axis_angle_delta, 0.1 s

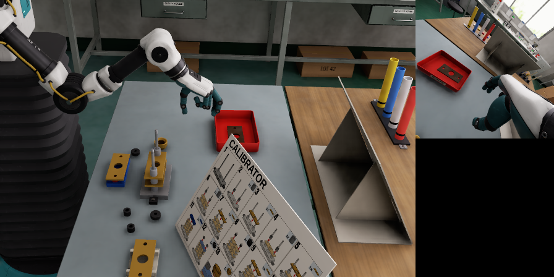R 581 -254 996, 1 0 -100, 100 -7 1, 68, tips 15 5 124, 23 89 126, 6 89 125, -10 40 66, -22 39 60. Base. Camera 498 -1347 1683, 8 81 -58, 100 -8 3

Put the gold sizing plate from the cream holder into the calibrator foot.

position: -3.0 -4.1 0.1; rotation: 0.29 0.41 -0.86 1.2; gripper: 6.9; thumb: 0.0 0.0 0.0; index: 0.0 0.0 0.0; middle: 0.0 0.0 0.0; ring: 0.0 0.0 0.0; little: 0.0 0.0 -0.1
base: 0.0 0.0 0.0
